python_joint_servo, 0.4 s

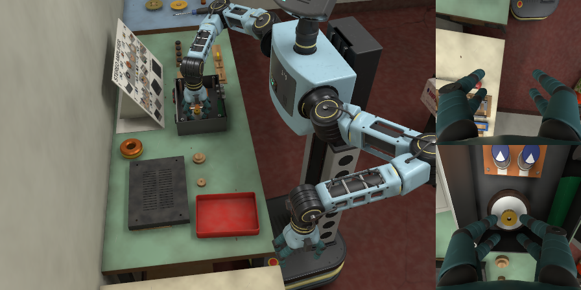R joints 56 71 -74 131 72 -85 -115, 349 -242 893, 0 0 -100, -100 10 0, 34, tips 18 -25 131, 19 26 131, -19 22 130, -19 -22 130. L joints 69 126 -74 129 98 -81 3, 247 480 1000, 0 0 -100, -100 2 0, 76, tips 19 46 131, 19 -46 131, -19 -46 131, -19 46 132. Torso joints 720. Base. Camera 561 986 2030, -16 -67 -73, -96 27 -4
right.servo_j([0.979, 1.245, -1.291, 2.283, 1.248, -1.476, -2.016])
right.gripper.move(0.034)
right.move_thumb(0.018, -0.025, 0.131)
right.move_index(0.019, 0.026, 0.131)
right.move_middle(-0.019, 0.022, 0.130)
right.move_ring(-0.019, -0.022, 0.130)
left.servo_j([1.198, 2.199, -1.296, 2.260, 1.715, -1.410, 0.055])
left.gripper.move(0.076)
left.move_thumb(0.019, 0.046, 0.131)
left.move_index(0.019, -0.046, 0.131)
left.move_middle(-0.019, -0.046, 0.131)
left.move_ring(-0.019, 0.046, 0.132)
torso.move(0.720)
base.move(0.000, 0.000, 0.000)

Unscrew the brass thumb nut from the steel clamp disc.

right.servo_j([0.925, 1.237, -1.214, 2.221, 1.255, -1.490, -0.938])
right.move_thumb(0.018, -0.024, 0.131)
right.move_index(0.019, 0.025, 0.131)
right.move_middle(-0.019, 0.024, 0.131)
right.move_ring(-0.019, -0.025, 0.131)
left.gripper.move(0.075)
left.move_thumb(0.019, 0.046, 0.130)
left.move_middle(-0.019, -0.046, 0.130)
